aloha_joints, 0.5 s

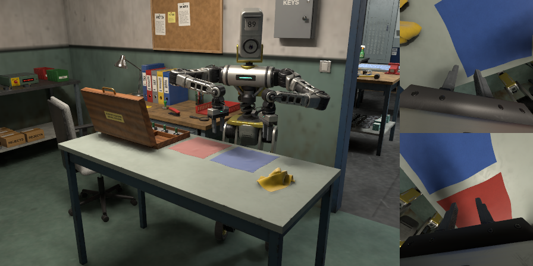R joints 94 26 -100 105 91 -81 17, 403 -63 127, -1 0 -100, 87 -49 0, 41. L joints 68 47 -67 106 77 -100 2, 435 208 129, 0 -1 -100, -79 -62 0, 35. Torso joints 463. Base. Camera 2089 550 680, -88 -37 -30, -39 92 -1
[1.178, 0.823, -1.164, 1.841, 1.346, -1.740, 0.041, 0.32, 1.638, 0.460, -1.752, 1.828, 1.595, -1.413, 0.304, 0.37, 0.463, 0.000, 0.000, 0.000]

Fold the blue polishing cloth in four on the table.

[1.181, 0.766, -1.219, 1.759, 1.315, -1.693, -0.313, 0.32, 1.585, 0.319, -1.776, 1.704, 1.553, -1.369, 0.216, 0.34, 0.467, 0.000, 0.000, 0.000]
